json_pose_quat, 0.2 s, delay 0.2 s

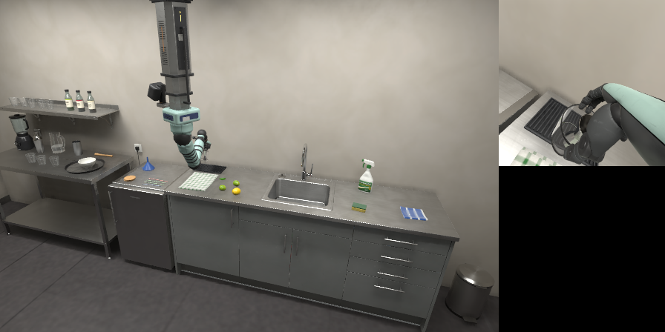R 440 -493 203, 13 7 -99, 48 -88 0, 71, tips 16 4 125, 24 89 126, 5 90 125, -12 43 56, -28 40 51. Base. Camera -1626 1062 1172, 64 -66 -40, -72 -70 1
{"arm": {"position": [0.440, -0.493, 0.203], "rotation": [0.018, -0.966, -0.247, -0.072], "gripper": 0.071, "thumb": [0.016, 0.004, 0.125], "index": [0.024, 0.089, 0.126], "middle": [0.005, 0.090, 0.125], "ring": [-0.012, 0.043, 0.056], "little": [-0.028, 0.040, 0.051]}, "base": [0.000, 0.000, 0.000]}

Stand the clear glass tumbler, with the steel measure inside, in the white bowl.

{"arm": {"position": [0.441, -0.492, 0.204], "rotation": [0.018, -0.966, -0.246, -0.072], "gripper": 0.056, "thumb": [0.017, 0.035, 0.121], "index": [0.024, 0.073, 0.125], "middle": [0.004, 0.074, 0.123]}, "base": [0.113, -0.070, 0.232]}
